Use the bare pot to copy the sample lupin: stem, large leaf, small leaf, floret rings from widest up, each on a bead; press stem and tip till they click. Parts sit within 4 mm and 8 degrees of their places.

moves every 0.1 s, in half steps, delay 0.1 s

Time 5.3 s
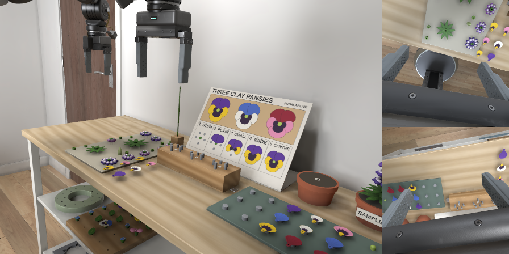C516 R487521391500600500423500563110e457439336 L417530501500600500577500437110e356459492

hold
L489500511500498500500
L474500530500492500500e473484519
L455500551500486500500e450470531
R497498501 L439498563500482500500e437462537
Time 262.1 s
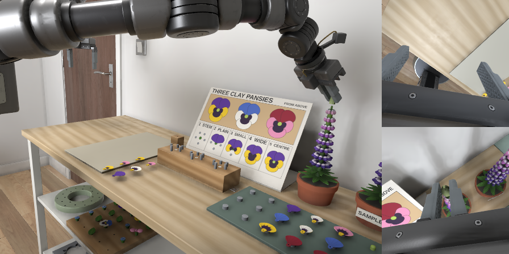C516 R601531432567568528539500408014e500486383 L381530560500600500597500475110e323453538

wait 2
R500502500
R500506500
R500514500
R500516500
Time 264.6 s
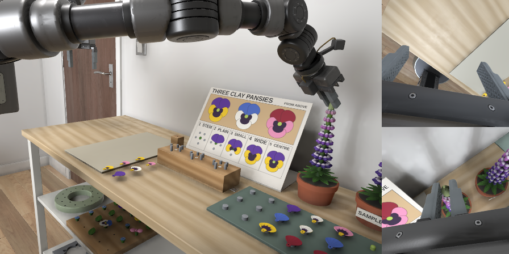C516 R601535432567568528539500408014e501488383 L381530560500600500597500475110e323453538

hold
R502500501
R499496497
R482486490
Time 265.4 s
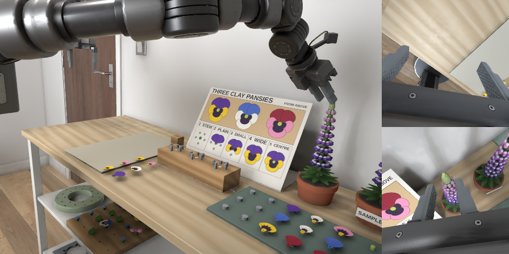C516 R590531428568568528538500408032e498488367 L381530560500600500597500475110e323453538

R394494452
R410498460
R435498473
R467500486
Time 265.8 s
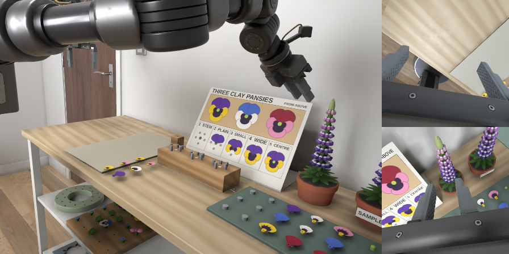C516 R572529420568568528539500408032e494493350 L381530560500600500597500475110e323453538

R487502495
hold
hold
hold
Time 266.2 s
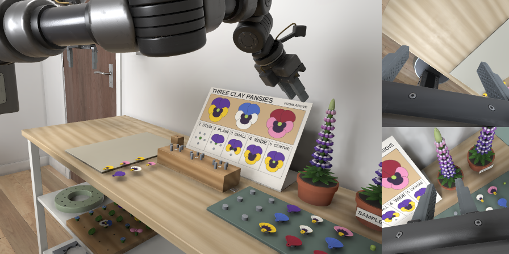C516 R572530419567568528539500408032e493494349 L381530560500600500597500475110e323453538

hold
hold
hold
hold
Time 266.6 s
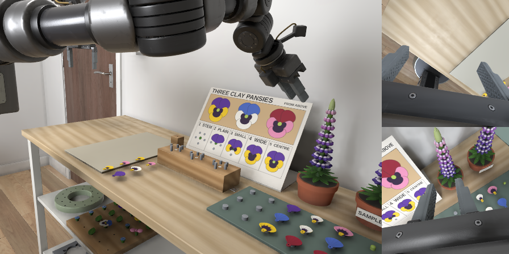C516 R572530419567568528539500408032e493494349 L381530560500600500597500475110e323453538

hold
hold
hold
hold
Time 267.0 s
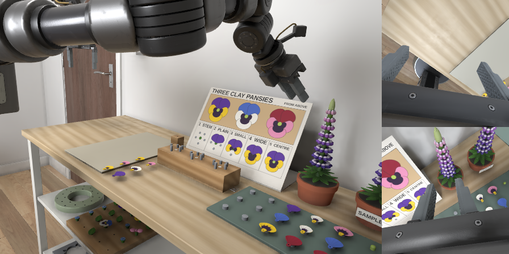C516 R572530419567568528539500408032e493494349 L381530560500600500597500475110e323453538

done
